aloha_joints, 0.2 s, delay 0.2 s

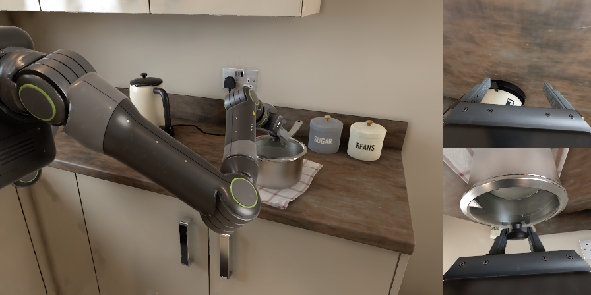R joints 14 50 109 23 -74 39, 588 -492 136, 73 -30 -61, 38 93 0, 40. L joints 24 -12 115 -2 -111 4, 536 108 73, 43 -20 -88, 9 98 -18, 110. Torso joints 773. Camera -306 -691 500, 84 35 -41, 39 -92 0
[0.416, -0.202, 2.012, -0.027, -1.939, 0.076, 1.00, 0.249, 0.879, 1.896, 0.399, -1.288, 0.675, 0.37, 0.773]

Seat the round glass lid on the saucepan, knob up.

[0.416, -0.202, 2.012, -0.026, -1.938, 0.076, 1.00, 0.251, 0.879, 1.895, 0.401, -1.290, 0.676, 0.68, 0.773]
